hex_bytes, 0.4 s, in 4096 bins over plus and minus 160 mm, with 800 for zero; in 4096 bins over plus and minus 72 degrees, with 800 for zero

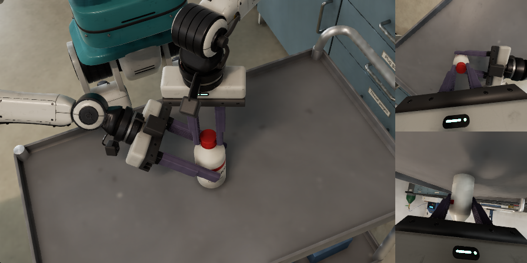R -12 778 466, 89 42 -19, 21 0 98, 59. L -24 695 468, 0 100 0, -100 0 6, 30. Camera 1695, -5 82 57, 100 6 0

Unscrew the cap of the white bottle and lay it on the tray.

8008008008008008009E17FB8008008017FE644D62
